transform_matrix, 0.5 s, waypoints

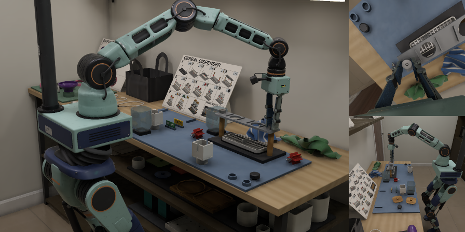R 572 -323 152, 0 0 -100, 31 95 1, 27. Base. Camera -706 -1271 669, 62 73 -30, 76 -64 1
matrix: -0.951 0.310 0.004 0.572 0.310 0.951 0.005 -0.323 -0.002 0.006 -1.000 0.152; gripper: 0.027
base: 0.000 0.000 0.000

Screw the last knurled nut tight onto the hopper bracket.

matrix: -0.887 0.463 -0.004 0.572 0.463 0.887 0.000 -0.323 0.003 -0.002 -1.000 0.152; gripper: 0.012
